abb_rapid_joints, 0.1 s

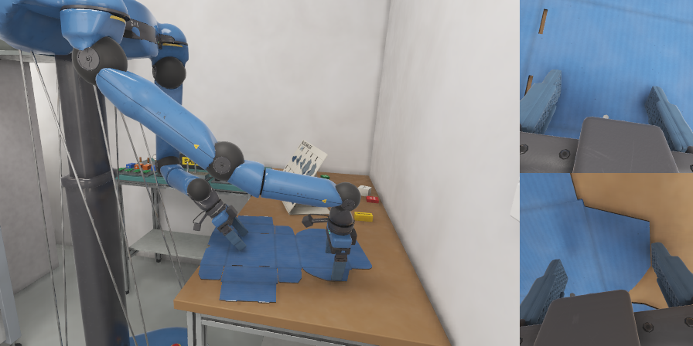R joints -5 46 36 14 -82 -1, 668 -116 37, -2 24 -97, 6 -97 -24, 94. L joints -52 -16 110 -34 -71 60, 382 25 21, 65 4 -76, 6 -100 0, 94. Torso joints 751. Base. Camera 512 -944 507, -8 96 -25, 100 9 3
T_ROB_R: MoveAbsJ [-4.5,45.7,35.8,14.0,-81.6,-1.3], vmax, fine, tool0;
T_ROB_R: g_MoveTo 94.0;
T_ROB_L: MoveAbsJ [-51.6,-16.3,110.1,-34.3,-70.9,59.7], vmax, fine, tool0;
T_ROB_L: g_MoveTo 93.9;
Set_torso [750.6];
Set_base [0.0,0.0,0.0];

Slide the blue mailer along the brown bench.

T_ROB_R: MoveAbsJ [-6.0,46.4,33.9,10.1,-80.1,0.5], vmax, fine, tool0;
T_ROB_L: MoveAbsJ [-51.0,-16.4,109.4,-33.4,-70.4,59.2], vmax, fine, tool0;
T_ROB_L: g_MoveTo 94.0;
Set_base [0.0,-0.2,0.0];
